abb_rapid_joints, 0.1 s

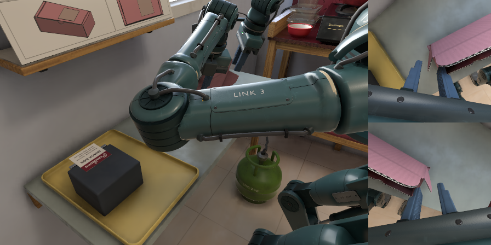R joints 121 27 -119 114 -88 64 39, 452 -84 159, 31 1 -95, 66 -72 21, 30. L joints 76 39 -67 118 69 -101 31, 450 134 159, 31 -1 -95, -62 -76 -20, 30. Torso joints 328. Base. Camera 68 621 475, 54 -61 -58, -76 -65 -2
T_ROB_R: MoveAbsJ [121.4,26.9,-118.9,113.6,-87.6,63.8,39.5], vmax, fine, tool0;
T_ROB_R: g_MoveTo 29.8;
T_ROB_L: MoveAbsJ [75.9,39.1,-67.3,118.0,68.6,-101.4,31.1], vmax, fine, tool0;
T_ROB_L: g_MoveTo 29.6;
Set_torso [328.0];
Set_base [0.0,0.0,0.0];

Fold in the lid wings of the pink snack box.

T_ROB_R: MoveAbsJ [121.3,26.3,-119.0,113.4,-87.5,64.1,40.0], vmax, fine, tool0;
T_ROB_L: MoveAbsJ [76.3,38.5,-67.8,117.6,68.5,-102.1,30.4], vmax, fine, tool0;
